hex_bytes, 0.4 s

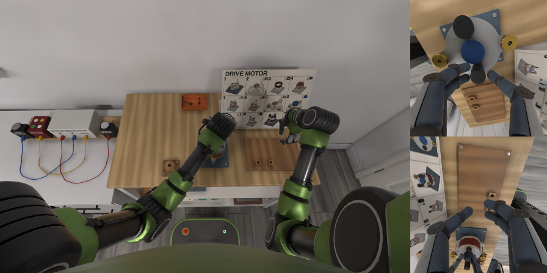R 322 715 380, 0 100 0, 22 0 -98, 20, tips 0 -19 145, 12 18 147, -12 18 146. L 72 761 392, 0 100 2, 32 -2 95, 30, tips 0 24 145, 12 -23 146, -12 -23 146. Base. Head 0 62. Camera 1755, 0 88 47, 100 0 0

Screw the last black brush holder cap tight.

800800800800800800D758008008008008008008008008007F47F87FC80D80B552C23800800800800800800800800800800800800800800
